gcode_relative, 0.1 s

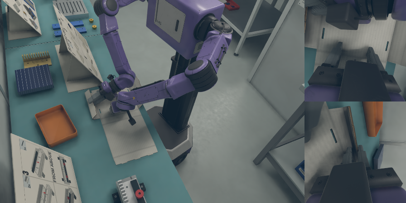R 548 -18 877, 82 -23 -53, 51 -14 85, 17. L 463 91 870, -13 -49 -86, -97 25 0, 66. Base. Camera 877 742 1820, -46 -47 -75, -79 61 10

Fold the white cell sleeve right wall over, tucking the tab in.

T1 G91 G1 X0.6 Y-0.8 Z2.6 A0.8 B3.1 C0.2 S19.4
T2 G91 G1 X0.0 Y0.0 Z0.0 A0.0 B0.0 C0.0 S66.0
